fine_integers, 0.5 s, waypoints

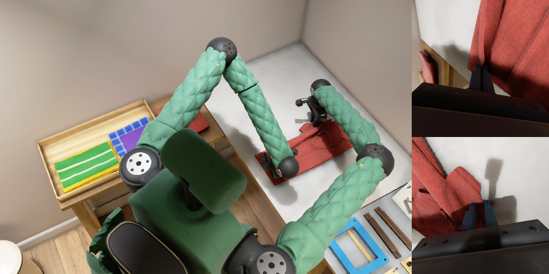R 910 83 15, -4 -6 -100, 55 83 -7, 17. L 595 122 24, 24 64 -73, -25 -69 -68, 3. Base. Camera -273 -394 1620, 41 41 -82, 67 -74 -4
91012,8254,1517,-8959,-29864,1109,1745,59486,12159,2380,-23602,4266,-1742,266,0,0,0

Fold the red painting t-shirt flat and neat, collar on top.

90687,7771,1366,-8968,-29883,1102,942,59498,12161,2375,-23600,4266,-1739,56,0,-1,0
